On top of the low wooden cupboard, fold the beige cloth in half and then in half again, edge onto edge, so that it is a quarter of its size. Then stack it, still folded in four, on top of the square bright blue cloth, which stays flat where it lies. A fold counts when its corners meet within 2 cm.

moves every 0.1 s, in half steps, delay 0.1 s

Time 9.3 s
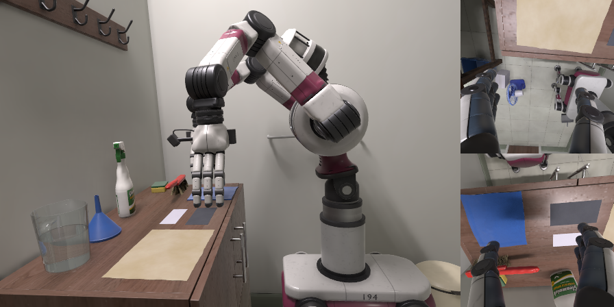C508 R475544518500600500486500401126t500425645i523574647m500574647r477574647e530453565 L492538407500600500514500599126t500576645i523426647m500426647r477426647e524442469

hold
L491506507
L475518516
L457532527500502500500
L441546537
L429552545500502500500
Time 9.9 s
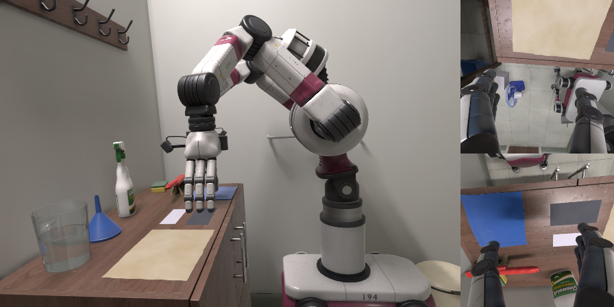C508 R475544518500600500486500401126t500425645i523574647m500574647r477574647e530453565 L485543411500600500515500599126t500576645i523426647m500426647r477426647e521444470

L425556548500504500500
L425556548
L425556546500502502500e460554518
L430552543500502502500
L439550538
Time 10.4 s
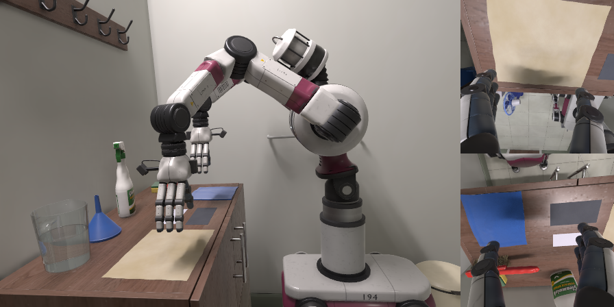C508 R475544518500600500486500401126t500425645i523574647m500574647r477574647e530453565 L464559424501600500517500598126t500576645i523426647m500426647r477426647e509460475

L451544526502502502500
L463540514
L477528506
L489514502
hold
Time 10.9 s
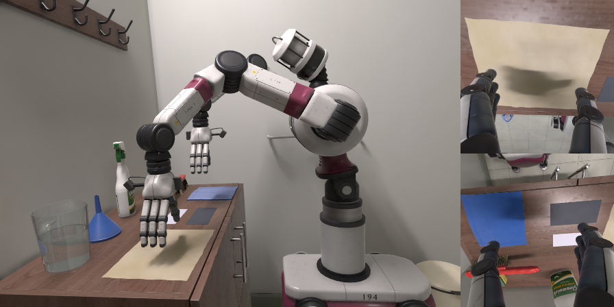C508 R475544518500600500486500401126t500425645i523574647m500574647r477574647e530453565 L456567428501600500518500598126t500576645i523426647m500426647r477426647e505467474

hold
hold
L496518497
L495536495498498500500
L495542495
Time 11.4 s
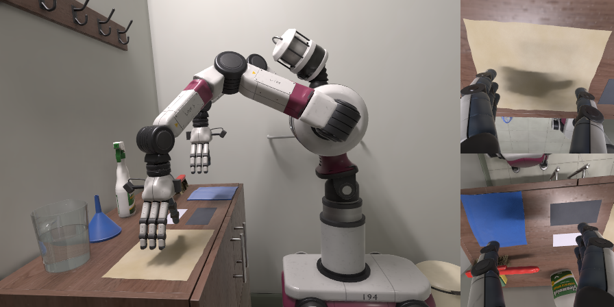C508 R475544518500600500486500401126t500425645i523574647m500574647r477574647e530453565 L455570427500600500518500598126t500576645i523426647m500426647r477426647e504467474

L496534499
L500528500
L500524500
L500516500
hold
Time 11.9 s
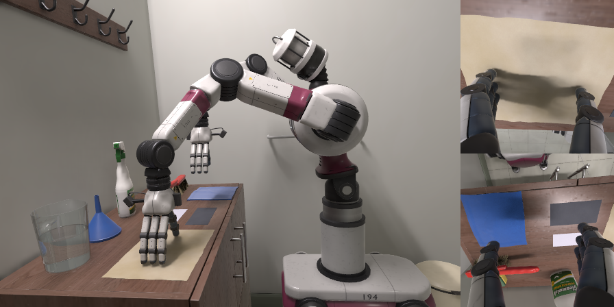C508 R475544518500600500486500401126t500425645i523574647m500574647r477574647e530453565 L455578427500600499517500598126t500576645i523426647m500426647r477426647e501472472

hold
L500500500
hold
L500502500
L500502500
L500504500
L500506500
L500508500
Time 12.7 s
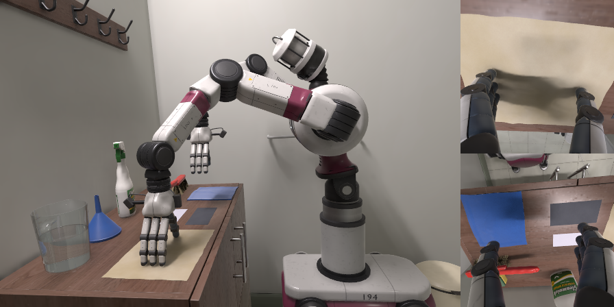C508 R475544518500600500486500401126t500425645i523574647m500574647r477574647e530453565 L455578427500600500517500598126t500576645i523426647m500426647r477426647e501473472

L500506500
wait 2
L500504500500496500500
L500504500500486500500
L500504498500476500500
L501504494500468500500
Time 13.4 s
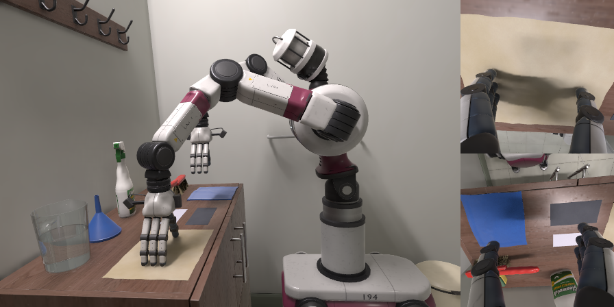C508 R475544518500600500486500401126t500425645i523574647m500574647r477574647e530453565 L455578427500600500511500599126t500576645i523426646m500426646r477426646e501473472

L501504492502464500500t500498501
L499504492502462500500
L501506494500460500500
L503506496500460498500
L503504496500460498500
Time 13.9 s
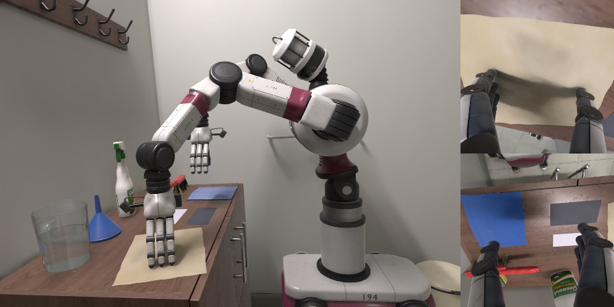C508 R475544518500600500486500401126t500425645i523574647m500574647r477574647e530453565 L455578425499600500479500598126t500576645i523426646m500425646r477425646e500475473

L501504494500462500500m500501501r500501501
L501504494500462500500
L503504494502460500500t500498501
L503506494502460500500
L503506494500460500500i500501500m500502500r500502500
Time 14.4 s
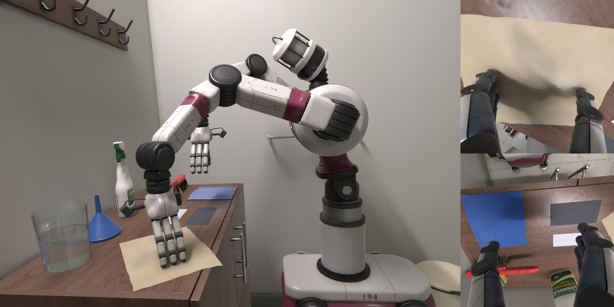C508 R475544518500600500486500401126t500425645i523574647m500574647r477574647e530453565 L455578424500600500448500585126t500575645i523426646m500425647r477425647e500477474

L505504497500462500500
L507504495500462500500r500503500
L507506493500460500500
L510506491502460500500
L514504490502460500500
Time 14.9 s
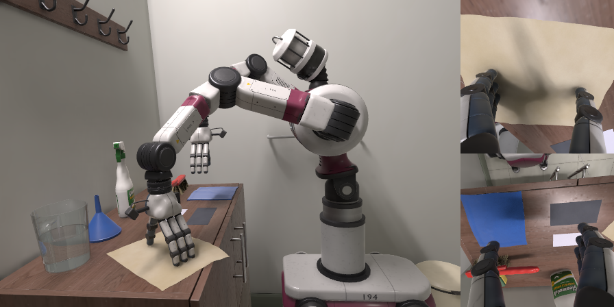C508 R475544518500600500486500401126t500425645i523574647m500574647r477574647e530453565 L456578423499600500422500563126t500576645i523427646m500427646r477427646e500478475

L516506491500460498500i500500501r500500501
L518506491500460500500t500499500
L520504491500462500500
L520504489500462500500
L518506491502462500500
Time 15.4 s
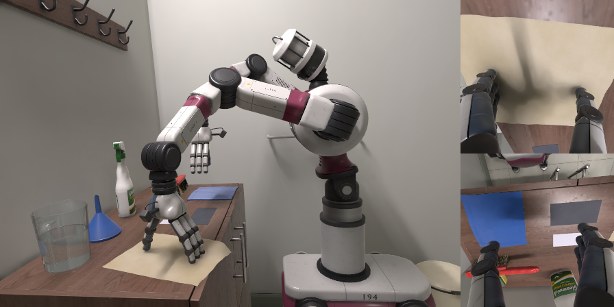C508 R475544518500600500486500401126t500425645i523574647m500574647r477574647e530453565 L460578420500600500407500536126t500575645i523426647m500427646r477426647e500478475

L515504493502468500500
L513504494500476500500
L509504495500486500500
Lm500499500r500500499
Li500500499
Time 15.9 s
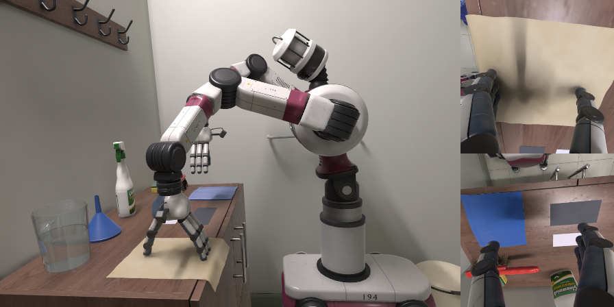C508 R475544518500600500486500401126t500425645i523574647m500574647r477574647e530453565 L463578419500600500401500513126t500575645i523426647m500427647r477426647e500478476

hold
L500504500r500499500
hold
Lm500501500
hold
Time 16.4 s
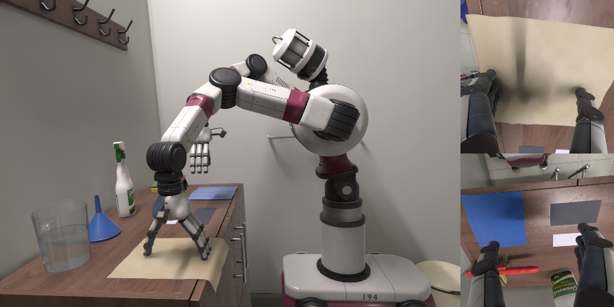C508 R475544518500600500486500401126t500425645i523574647m500574647r477574647e530453565 L464578418500600500401500513126t500575645i523426646m500425646r477426646e500478475

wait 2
Li500501501m500501501
Lr500501501
L500496500500500502500t500495501i500506501m500506501r500505501
L508480499501500508500t500488500i500513500m500513500r500513500
L519462497503500519500t500488500
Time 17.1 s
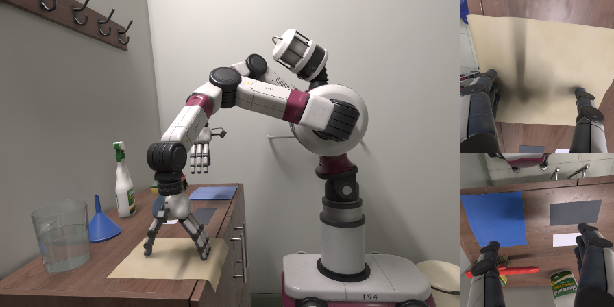C508 R474545518500600500486500401126t500425645i523574647m500574647r477574647e530453565 L464577418498600500401498513121t500571646i523432647m500432647r477431648e501476476

L546456494504500533500t500491499i500510499m500510499r500510499
L571462490507500544500t500493499i500511499m500511499r500510499e551396454
L589476489508500548500t500494500i500512500m500512500r500511500e553402428
L597490488508500548500t500494500i500513500m500512500r500512500e542428412
L599496489506502548500t500493500i500512500m500512500r500512500e525462401
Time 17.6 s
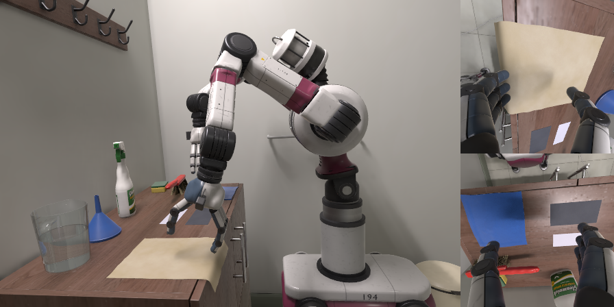C508 R475544518500600500486500401126t500425645i523574647m500574647r477574647e530453565 L481569416461592506409461511092t500559645i523450646m500450646r477449647e512453462

L593500488506502548500t500492499i500505500m500505500r500505500e506494392
L566520491503502539500t500491499i500505500m500505500r500505500
L536544494503500529500t500490500m500503500r500504500
L511560496503500519500t500496500i500501500m500501500r500501500
L500562498502500514500t500492500i500506500m500507500r500506500
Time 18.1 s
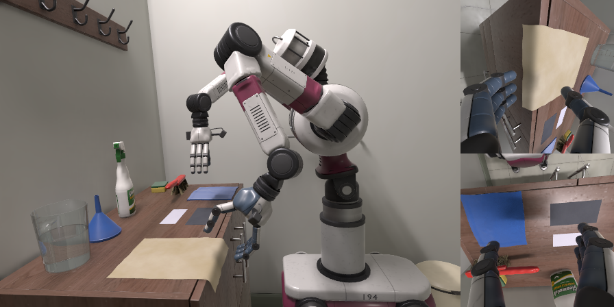C508 R475545518500600500486500401126t500425645i523574647m500574647r477574647e530453565 L495574415436576509425435510074t500549645i523458646m500457646r477457647e510457441

L488552500500500512500t500498500i500501500m500501500r500502500
L479540504501500508500t500496500r500501500
L469522505t500495500i500501500m500501500r500502500
L464508506t500498500i500499500m500499500r500499500e493508517
L462500506t500499500
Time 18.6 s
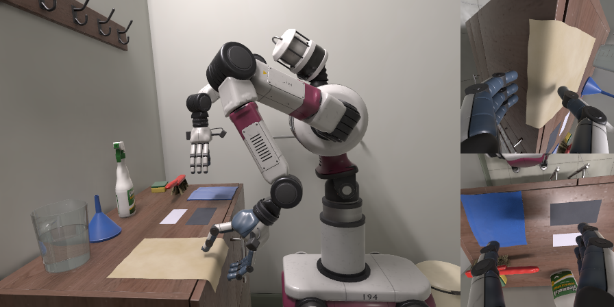C508 R475544518500600500486500401126t500425645i523574647m500574647r477574647e530453565 L490584415430571510430429509066t500543645i523460646m500460646r477460647e505471430

L466500506500500500500
L479500503
hold
hold
hold
L508492499t500492500i500508500m500508500r500508500
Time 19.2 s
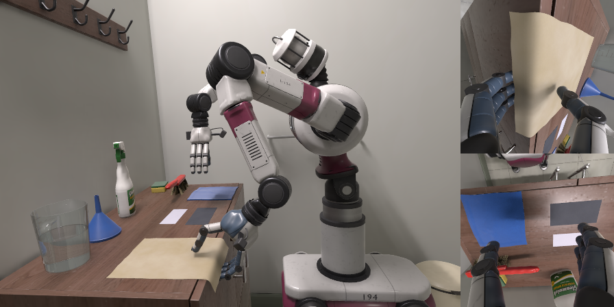C508 R475544518500600500486500401126t500425645i523574647m500574647r477574647e530453565 L485584416430571510430429509066t500543645i523459646m500459646r477459647e504470434

L514486498t500488500i500512500m500512500r500512500
L514486498t500488500i500512500m500512500r500512500
L513492498t500488500i500512500m500512500r500512500
L511494498t500488500i500512500m500512500r500512500
L513492498t500488500i500512500m500512500r500512500
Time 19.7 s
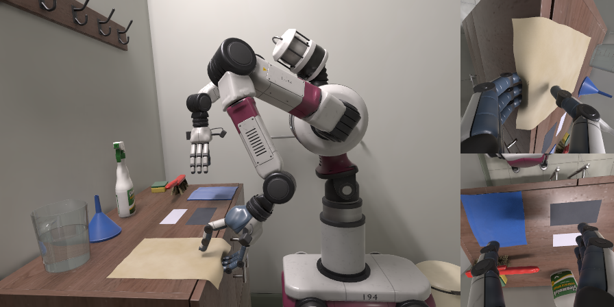C508 R475544518500600500486500401126t500425645i523574647m500574647r477574647e530453565 L488581416430571510430429509036t500529645i523475647m500475647r477474647e506468433

L513492498t500487500i500512500m500512500r500512500
L513492498t500496500i500501500m500501500r500501500
L513494498t500495498i500502499m500502499r500503499
L513494498t500496500i500503500m500504500r500504500
Lt500497500i500502500m500502500r500502500
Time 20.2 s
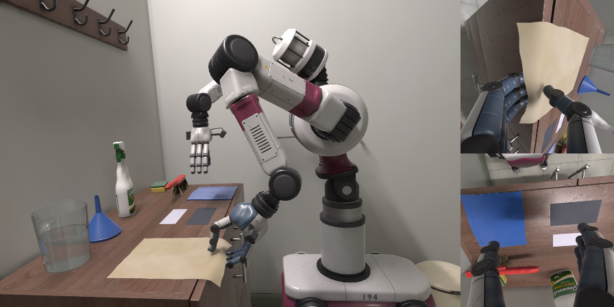C508 R475544518500600500486500401126t500425645i523574647m500574647r477574647e530453565 L491579415430571510430429509017t500518644i523483646m500483646r477483646e507466432

Lt500495499i500503500m500503500r500502500
L500500500t500498500i500503500m500503500r500503500
Li500501500m500501500r500502500
Lt500496499i500502499m500503499r500503499
Lt500498501i500502500m500502500r500502500
Lt500497500m500503499
Lt500497500i500502500
Lt500496499i500501500m500503499
Lt500496499
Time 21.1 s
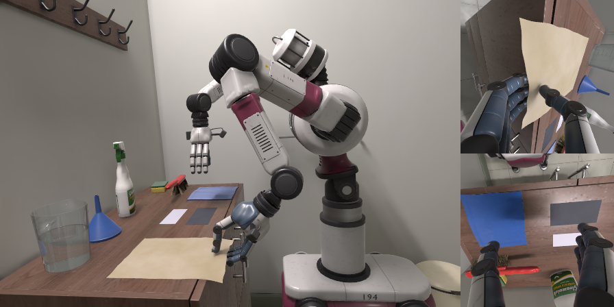C508 R475544518500600500486500401126t500425645i523574647m500574647r477574647e530453565 L492579415430571510430429509002t500510644i523488646m500490645r477488647e507466432

Lt500496499
Lt500496499m500502499
Lm500502499
hold
Lm500502500
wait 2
Lm500503499
hold
L496494501500500490500
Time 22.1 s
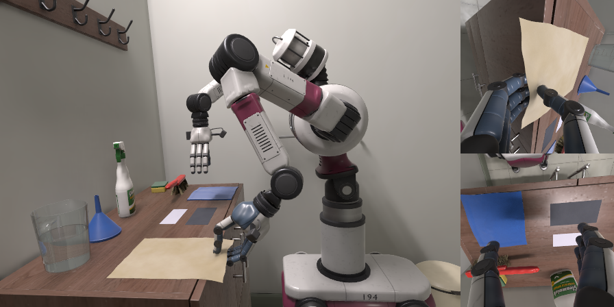C508 R475544518500600500486500401126t500425645i523574647m500574647r477574647e530453565 L492579415430571510430429509000t500508644i523488646m500491646r477488647e507466432

L489484502498502475500
L483476505495502461500
L479474504492502450500e525440600
L475476504491500444500e529448588
L471480503490500441500e519470578
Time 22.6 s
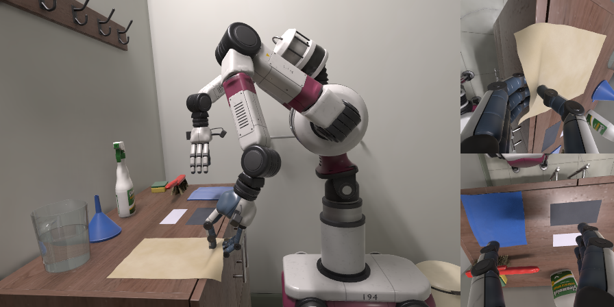C508 R475544518500600500486500401126t500425645i523574647m500574647r477574647e530453565 L489575416454589508412454512000t500508644i523489646m500491646r477489647e511455447

L465484500489500443500e490512592
L464488500489500443500e461562609
L465496504490500441500
L462500506492500442500
L461504505491498444500
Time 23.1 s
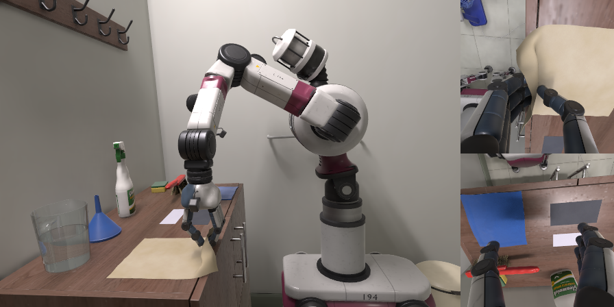C508 R475545518500600500486500401126t500425645i523574647m500574647r477574647e530453565 L481572417503600500401503515000t500508644i523489646m500490646r477489647e507462472

L457504505493498448500
L448506509494498462500
L437506510497500479500
L431506511
L430506508
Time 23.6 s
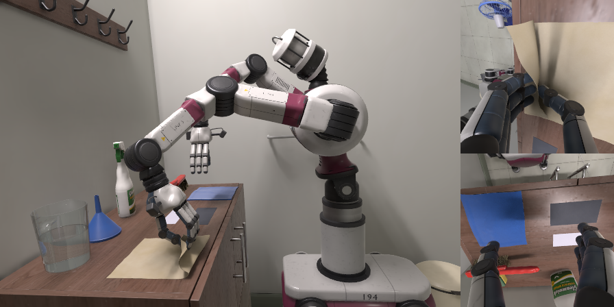C508 R475544518500600500486500401126t500425645i523574647m500574647r477574647e530453565 L468573419537593494408537514000t500508644i523489646m500490646r477489647e497484474

L427506510501498506500
L429506510503498509500
L434506509504500513500
L438506508503500519500
L448504507503500521500
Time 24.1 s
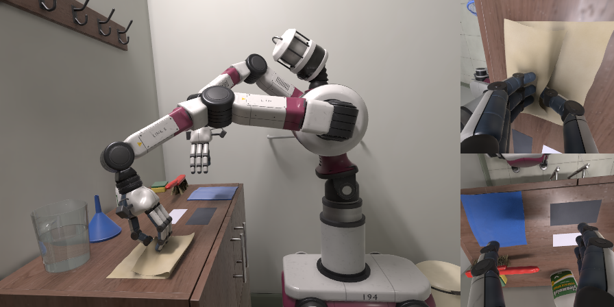C508 R475544518500600500486500401126t500425645i523574647m500574647r477574647e530453565 L449574421531595496406531513000t500508644i523489646m500490646r477489647e494492466

L458502507503500521500
L465502504503500519500
L469504503503500519500e500498502
L479502503504500513500
L492500501501500506500
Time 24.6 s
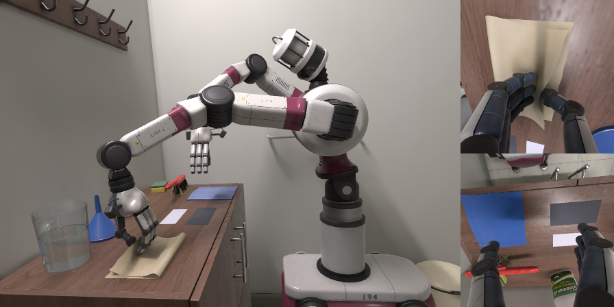C508 R475544518500600500486500401126t500425645i523574647m500574647r477574647e530453565 L439575423515599498402515514000t500508644i523489646m500490646r477489647e494492464

L498500500
hold
hold
hold
L494500501500500502500t500505501i500499500m500498501
L487500502501500504500t500516501i500491500m500488501r500491500
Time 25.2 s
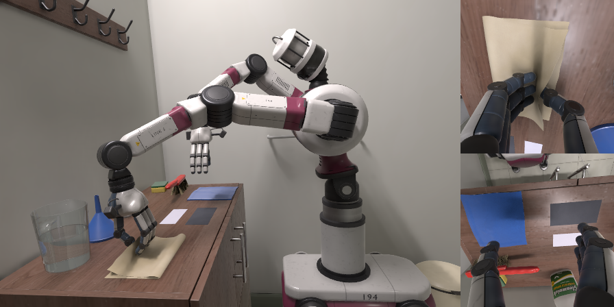C508 R475544518500600500486500401126t500425645i523574647m500574647r477574647e530453565 L438575423513599498402513514001t500509644i523489646m500490646r477489647e494492464

L486500502501500506500t500526500i500483500m500479500r500484500
L486500502501500506500t500521500i500483500m500482500r500483500
L485500504501500506500t500513500m500488500r500488500
L486500502501500506500t500505500
L484500501502500513500t500501500m500498500
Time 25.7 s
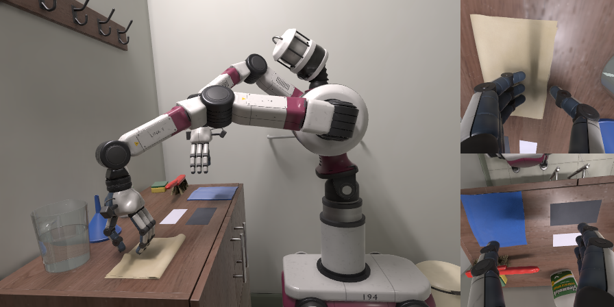C508 R475544518500600500486500401126t500425645i523574647m500574647r477574647e530453565 L434575423509600499401509514043t500531645i523471646m500471646r477472647e494492463

L481498503503500519500
L481492505502500523500
L479484503502500523500
L483476503502500514500
L487468502501502508500
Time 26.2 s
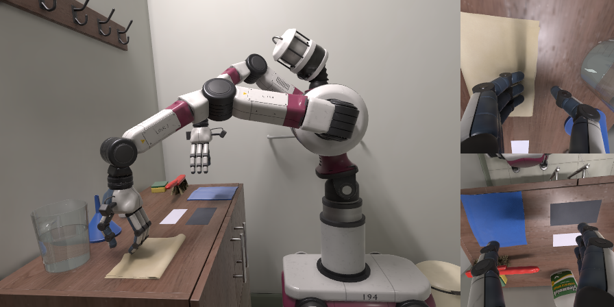C508 R475544518500600500486500401126t500425645i523574647m500574647r477574647e530453565 L429572424491600501401491514044t500532645i523470646m500470646r477470647e495486465

L504462499500508502500
L519462497500518500500
L525474496498538498500
L525490496496556497500
L525500496496564497500e505482495
